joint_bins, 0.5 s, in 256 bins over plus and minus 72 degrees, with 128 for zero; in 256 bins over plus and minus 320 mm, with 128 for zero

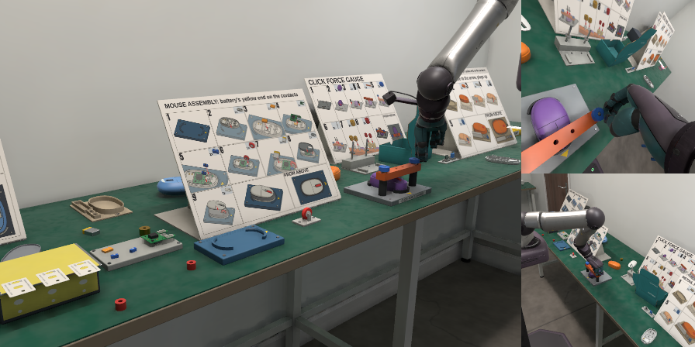R joints 40 81 44 116 51 -76 -31, 444 -74 887, -2 -2 -100, 53 -84 1, 0, tips 17 49 118, 22 56 124, 6 48 118, -10 43 56, -22 42 51. Torso joints 871. Base. Camera -228 1056 1187, 73 -63 -27, -65 -76 1

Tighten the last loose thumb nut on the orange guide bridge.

128 128 128 128 128 128 128 1 127 122 132 129 132 130 128 132 130 128 128 129 128 128 128 128 128 128 128
